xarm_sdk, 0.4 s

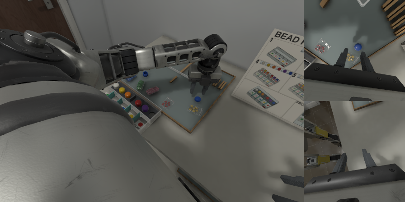R 351 -111 944, -4 50 -87, 100 8 0, 48. L 505 247 869, 0 -1 -100, 70 -72 0, 39. Base. Head 50 53. Camera 88 57 1340, 39 46 -80, 77 -64 0
right.set_servo_cartesian([350.6, -111.5, 944.0, 179.9, -30.0, 94.8])
right.set_gripper_position(367)
left.set_servo_cartesian([504.9, 247.3, 868.7, 179.7, 0.3, 44.1])
left.set_gripper_position(298)
base.move(0.0, 0.0, 0.0)
head.move(50.0, 52.8)

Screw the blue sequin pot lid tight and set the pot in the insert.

right.set_servo_cartesian([350.4, -111.3, 944.1, 179.9, -30.0, 94.9])
left.set_servo_cartesian([515.4, 240.9, 858.1, 179.4, 0.1, 51.5])
